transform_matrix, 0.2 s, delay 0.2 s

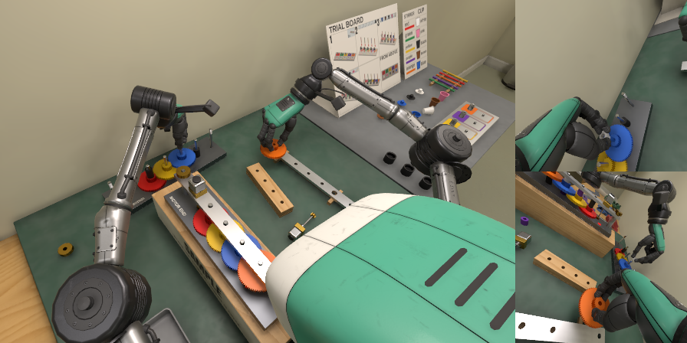R 594 -244 83, 0 4 -100, 18 98 4, 16, tips 15 34 124, 24 64 125, 7 66 125, -10 43 56, -22 42 51. L 725 -29 106, 2 -1 -100, -84 54 -2, 7, tips 15 -32 125, 24 -51 125, 6 -58 126, -10 -42 57, -22 -41 52. Base. Camera 201 189 621, 48 -46 -75, -62 -78 8
right matrix: -0.984 0.181 0.004 0.594 0.181 0.983 0.044 -0.244 0.004 0.044 -0.999 0.083; gripper: 0.016; thumb: 0.015 0.034 0.124; index: 0.024 0.064 0.125; middle: 0.007 0.066 0.125; ring: -0.010 0.043 0.056; little: -0.022 0.042 0.051
left matrix: -0.541 -0.840 0.019 0.725 -0.841 0.541 -0.013 -0.029 0.001 -0.023 -1.000 0.106; gripper: 0.007; thumb: 0.015 -0.032 0.125; index: 0.024 -0.051 0.125; middle: 0.006 -0.058 0.126; ring: -0.010 -0.042 0.057; little: -0.022 -0.041 0.052
base: 0.000 0.000 0.000

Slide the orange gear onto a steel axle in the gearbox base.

right matrix: -0.985 0.173 0.004 0.647 0.173 0.984 0.044 -0.212 0.004 0.044 -0.999 0.082; gripper: 0.002; thumb: 0.016 0.042 0.122; index: 0.023 0.060 0.124; middle: 0.007 0.061 0.124; ring: -0.011 0.043 0.056; little: -0.021 0.042 0.052
left matrix: -0.541 -0.841 0.017 0.725 -0.841 0.541 -0.014 -0.029 0.002 -0.022 -1.000 0.105; gripper: 0.000; thumb: 0.014 -0.041 0.122; index: 0.024 -0.050 0.125; middle: 0.006 -0.050 0.122; ring: -0.010 -0.043 0.057; little: -0.022 -0.042 0.052
